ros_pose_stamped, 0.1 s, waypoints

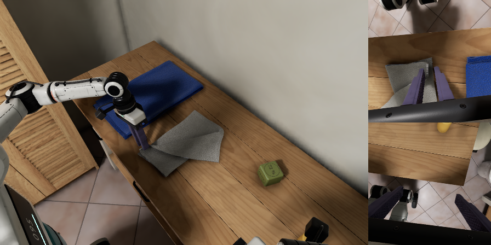R 407 -331 233, 0 0 -100, 0 -100 0, 128. L 484 225 39, 2 -26 -97, -8 96 -26, 24. Camera 280 -288 813, 39 49 -78, 77 -64 -2
right_pose: {position: {x: 0.4068, y: -0.3312, z: 0.2333}, orientation: {x: -1.000, y: 0.000, z: 0.000, w: 0.000}}
right_gripper: {position: 0.1280}
left_pose: {position: {x: 0.4838, y: 0.2248, z: 0.0394}, orientation: {x: -0.042, y: 0.991, z: -0.130, w: 0.005}}
left_gripper: {position: 0.0240}

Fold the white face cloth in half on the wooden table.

right_pose: {position: {x: 0.4069, y: -0.3315, z: 0.2329}, orientation: {x: -1.000, y: 0.000, z: 0.000, w: 0.000}}
left_pose: {position: {x: 0.5160, y: 0.1853, z: 0.0794}, orientation: {x: 0.060, y: 0.992, z: -0.109, w: 0.028}}
left_gripper: {position: 0.0340}
